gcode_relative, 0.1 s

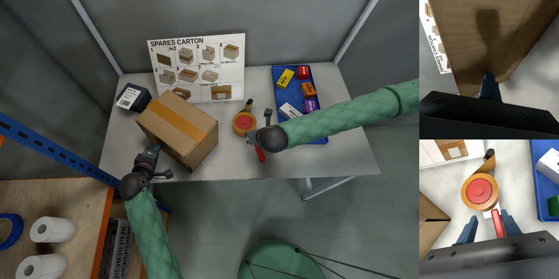R 673 -169 90, 52 -18 -84, -38 -92 -4, 52. L 813 197 134, 67 -53 -52, -20 55 -81, 0. Base. Camera 414 157 845, 40 -19 -90, -52 -85 -6

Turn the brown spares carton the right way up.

T1 G91 G1 X8.2 Y4.8 Z6.9 A2.1 B2.5 C-1.7 S51.8
T2 G91 G1 X0.3 Y0.2 Z-0.3
